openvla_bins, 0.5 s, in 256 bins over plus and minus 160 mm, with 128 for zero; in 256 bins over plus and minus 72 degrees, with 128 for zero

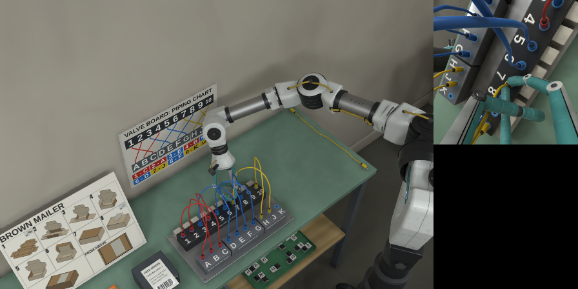R 60 196 1822, 24 85 47, -52 -29 80, 36, tips 0 54 155, 9 5 200, -9 5 200. Base. Camera 1565, -2 -67 -74

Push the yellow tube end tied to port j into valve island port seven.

128 128 128 128 128 128 73 128 128 128 138 135 128 118 134 128 128 128 128
